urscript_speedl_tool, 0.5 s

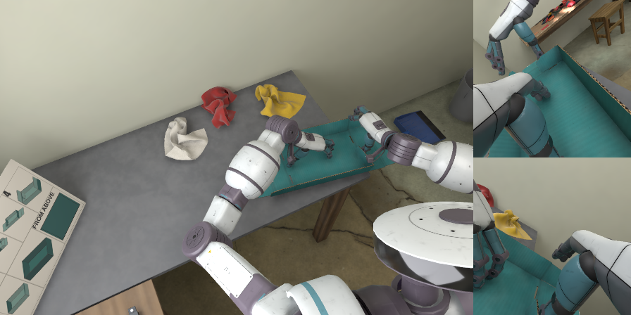R 412 1186 817, -10 93 36, -25 -37 89, 114, tips 22 -7 153, 30 125 155, 6 130 154. L 229 1251 745, 1 100 2, -96 1 -27, 119, tips 21 20 148, 30 -135 150, 6 -139 149. Base. Camera 2007, -3 85 52, 100 4 0

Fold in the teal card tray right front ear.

speedl(in_tool([0.053, -0.015, -0.006, 0.00, 0.00, 0.00]), a=5) # right
rq_move(9) # right
set_thumb([0.001, 0.002, 0.001]) # right
set_index([0.000, 0.000, 0.000]) # right
set_middle([0.000, 0.000, 0.000]) # right
speedl(in_tool([0.000, 0.000, 0.000, 0.00, 0.00, 0.00]), a=5) # left
rq_move(0) # left
set_thumb([0.000, 0.000, 0.000]) # left
set_index([0.000, 0.000, 0.000]) # left
set_middle([0.000, 0.000, 0.000]) # left
set_base([0.000, 0.000, 0.000])
